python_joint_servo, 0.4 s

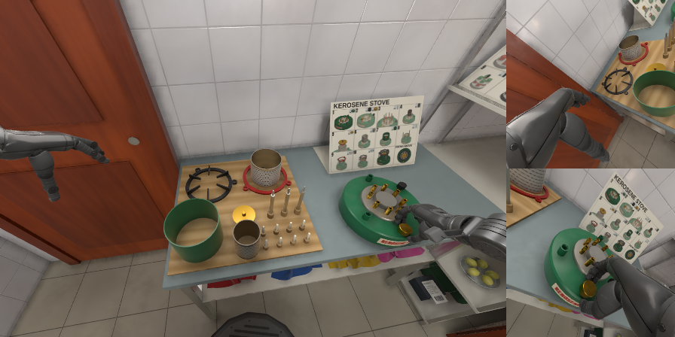R joints -1 91 -27 114 51 -29 41, 393 -425 90, 6 0 -100, 99 10 6, 39, tips 16 20 124, 24 74 126, 7 74 126, -10 40 63, -21 40 57. L joints -2 67 39 123 83 -96 7, 332 416 313, 1 0 -100, -97 26 -1, 96, tips 15 12 123, 21 -106 124, 4 -106 125, -13 -107 122, -28 -104 102. Torso joints 388. Base. Head 5 45. Camera 71 7 633, 70 6 -71, 9 -100 0
right.servo_j([-0.020, 1.585, -0.470, 1.981, 0.883, -0.499, 0.707])
right.gripper.move(0.039)
right.move_thumb(0.016, 0.020, 0.124)
right.move_index(0.024, 0.074, 0.126)
right.move_middle(0.007, 0.074, 0.126)
right.move_ring(-0.010, 0.040, 0.063)
right.move_little(-0.021, 0.040, 0.057)
left.servo_j([-0.031, 1.175, 0.679, 2.150, 1.445, -1.667, 0.119])
left.gripper.move(0.096)
left.move_thumb(0.015, 0.012, 0.123)
left.move_index(0.021, -0.106, 0.124)
left.move_middle(0.004, -0.106, 0.125)
left.move_ring(-0.013, -0.107, 0.122)
left.move_little(-0.028, -0.104, 0.102)
torso.move(0.388)
base.move(0.000, 0.000, 0.000)
head.move(0.087, 0.787)

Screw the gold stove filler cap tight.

right.servo_j([-0.034, 1.566, -0.418, 1.833, 1.690, -0.448, -0.361])
right.move_index(0.024, 0.073, 0.126)
right.move_middle(0.006, 0.074, 0.125)
right.move_ring(-0.010, 0.040, 0.065)
right.move_little(-0.021, 0.040, 0.059)
